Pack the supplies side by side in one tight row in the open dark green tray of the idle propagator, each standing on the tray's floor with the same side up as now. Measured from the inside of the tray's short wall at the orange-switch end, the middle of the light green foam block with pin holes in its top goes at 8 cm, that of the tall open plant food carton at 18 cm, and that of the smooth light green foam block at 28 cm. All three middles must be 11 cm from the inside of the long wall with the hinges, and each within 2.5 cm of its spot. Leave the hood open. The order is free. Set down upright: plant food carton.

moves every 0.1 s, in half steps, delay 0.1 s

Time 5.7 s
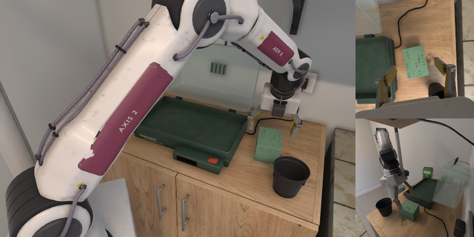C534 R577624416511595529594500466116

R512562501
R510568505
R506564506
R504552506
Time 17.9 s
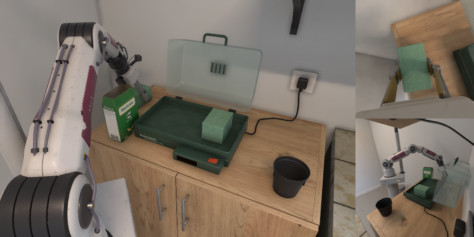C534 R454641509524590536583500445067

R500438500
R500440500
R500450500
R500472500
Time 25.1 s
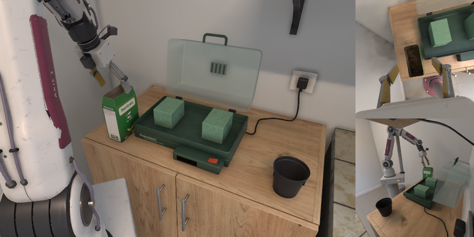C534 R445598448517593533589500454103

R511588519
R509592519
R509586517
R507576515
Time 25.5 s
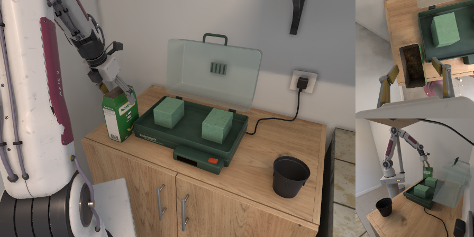C534 R447612451517593533589500454103

R505562510
R503548508
R502528504
R502514502
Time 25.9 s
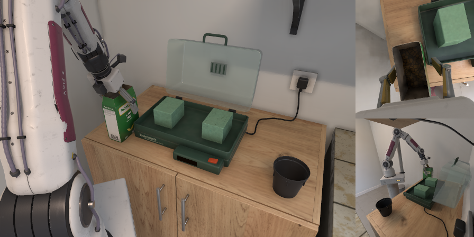C534 R448622452517593533589500455103

hold
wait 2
R500500500500500500460
R500500500500500500460
R500500500500500500460
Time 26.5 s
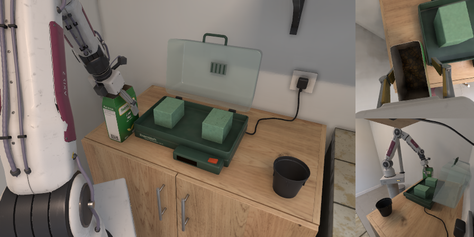C534 R448623453517593533589500454103

R500500500500500500460
R500500500500500500480
hold
hold
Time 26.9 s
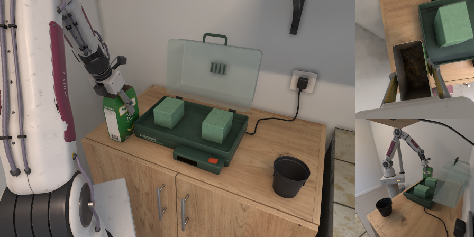C534 R448623453517593533589500454065

hold
R500488500
R500472500
R500450500
R500434502
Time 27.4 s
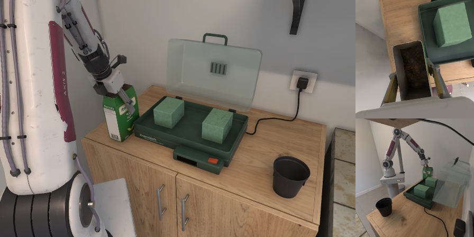C534 R448621453517593533589500454064

R500434500
R500446500
R500464500
hold
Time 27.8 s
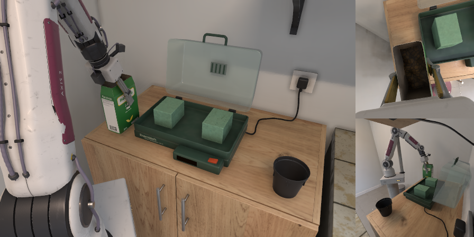C534 R448612453517593533589500454064

hold
hold
hold
R500480500
R504462498
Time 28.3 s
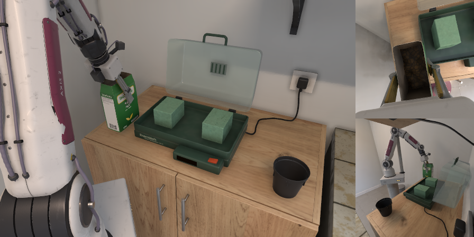C534 R448611453517593533589500454064

R514432499
R530412496
R555404494
R581412490
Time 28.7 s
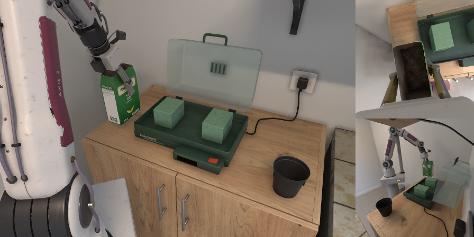C534 R451600452517593533589500454064

R607432488
R627450485
R638470482
R642480480500502498500
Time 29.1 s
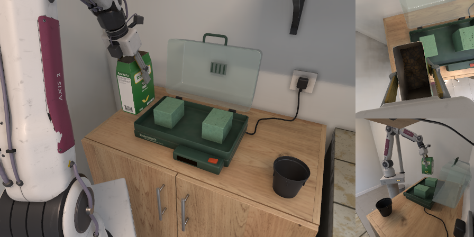C534 R468590450516593533589501455064

R644490480
R644496480
R640506482
R631518486
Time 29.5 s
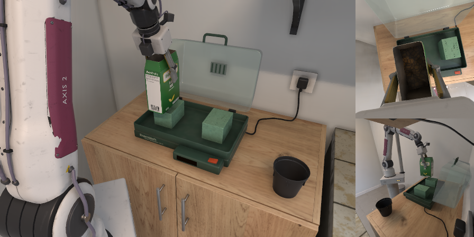C534 R492588447517593533589500454064

R615542496
R594566507
R567588517
R545600521
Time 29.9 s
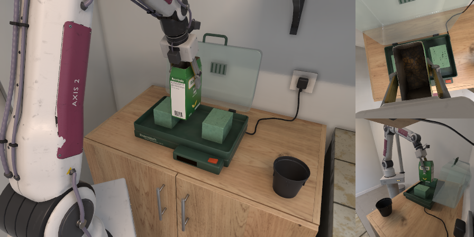C534 R510596447517593533589500454064

R525592518
R509574511
R502552504
R498536500
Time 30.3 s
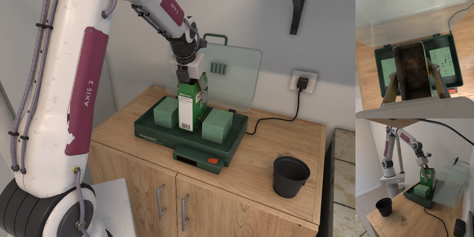C534 R515611450517593533589500454064

hold
hold
R498502498
hold
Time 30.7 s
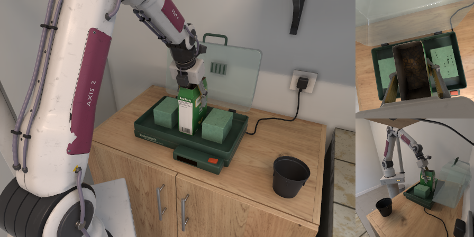C534 R515614450517593533589500454064

hold
R500502500500500500534
hold
hold
R498502498
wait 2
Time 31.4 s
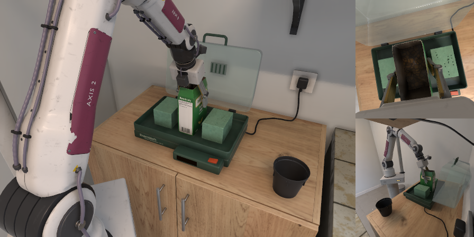C534 R515614450517593533589500454085

hold
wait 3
R498486498
R496466494
R493438485
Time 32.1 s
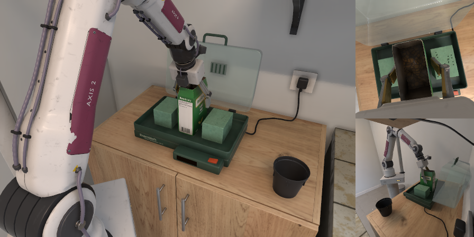C534 R514614450517593533589500454099

R489414479
R484394469
R479382458
R472380446
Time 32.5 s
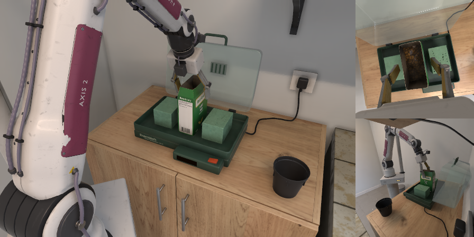C534 R513602447518593533589500454099

R466386437
R463402431
R463420431
R468444440
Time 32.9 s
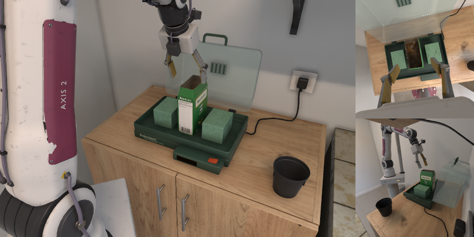C534 R508583437518592534589500454098

R475464454
R486482473
R493494485
R498498496
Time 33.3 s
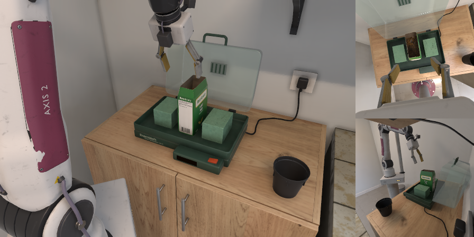C534 R504575429518593533589500454098

hold
hold
R500500500
hold
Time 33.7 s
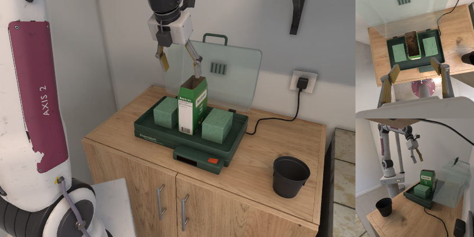C534 R503575428517593533589500454098

hold
hold
hold
hold
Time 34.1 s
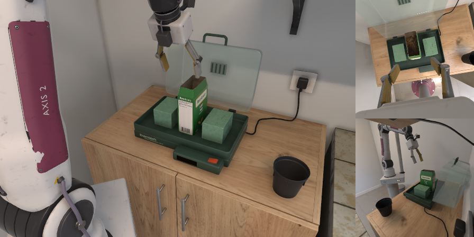C534 R503575428517593533589500454098

done
